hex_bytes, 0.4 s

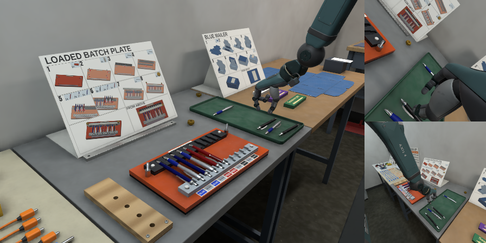R 301 375 934, 6 100 7, -78 1 63, 15, tips 15 26 125, 15 68 125, 6 44 74. Base. Camera 460, 2 42 91, 100 -5 0

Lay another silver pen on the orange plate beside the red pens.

6B27EA99B7F97C3885D5C800800800800800800800800800800800800
